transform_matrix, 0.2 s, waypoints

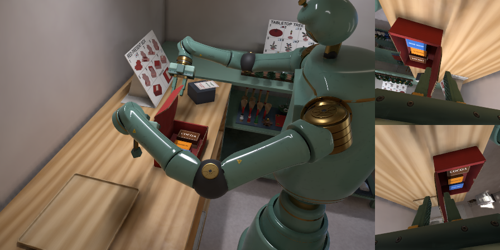R 595 -163 984, -2 67 -75, -100 -4 0, 27. L 586 165 984, 3 -67 -74, 100 5 -1, 27. Base. Camera 244 927 1597, 22 -80 -56, -95 -30 5
right matrix: 0.028 -0.999 -0.022 0.595 -0.745 -0.036 0.667 -0.163 -0.667 -0.002 -0.745 0.984; gripper: 0.027
left matrix: -0.043 0.999 0.025 0.586 0.737 0.049 -0.674 0.165 -0.675 -0.010 -0.738 0.984; gripper: 0.027
base: 0.000 0.000 0.000

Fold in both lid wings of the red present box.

right matrix: 0.024 -1.000 -0.020 0.594 -0.742 -0.031 0.669 -0.147 -0.670 -0.001 -0.743 0.967; gripper: 0.020
left matrix: -0.041 0.999 0.023 0.585 0.738 0.046 -0.673 0.150 -0.673 -0.010 -0.739 0.967; gripper: 0.020
